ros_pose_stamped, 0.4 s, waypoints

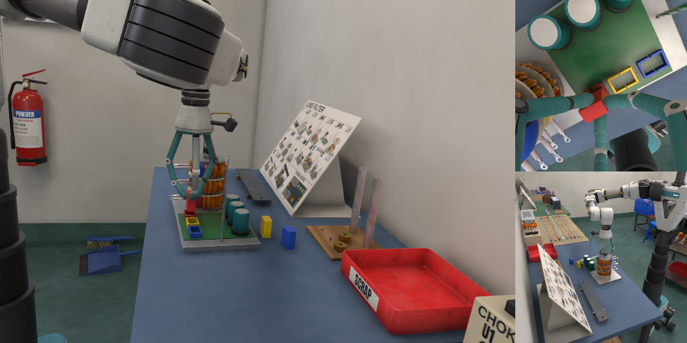R 401 -192 74, 0 1 -100, -96 -28 0, 14, tips 0 -16 198, 9 5 197, -12 6 199. Base. Camera 97 -971 373, 50 82 -27, 86 -50 9
pose: {position: {x: 0.4005, y: -0.1920, z: 0.0742}, orientation: {x: -0.800, y: 0.600, z: 0.002, w: 0.002}}
gripper: {position: 0.0135}
thumb: {thumb_x: 0.0000, thumb_y: -0.0157, thumb_z: 0.1984}
index: {index_x: 0.0087, index_y: 0.0046, index_z: 0.1971}
middle: {middle_x: -0.0124, middle_y: 0.0064, middle_z: 0.1987}
base: {forward: 0.0000, left: 0.0000, turn_left: 0.000}

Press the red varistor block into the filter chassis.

pose: {position: {x: 0.4007, y: -0.1908, z: 0.0697}, orientation: {x: -0.787, y: 0.616, z: 0.009, w: 0.020}}
gripper: {position: 0.0000}
thumb: {thumb_x: 0.0000, thumb_y: -0.0017, thumb_z: 0.1934}
index: {index_x: 0.0007, index_y: -0.0014, index_z: 0.1931}
middle: {middle_x: 0.0012, middle_y: -0.0078, middle_z: 0.1917}
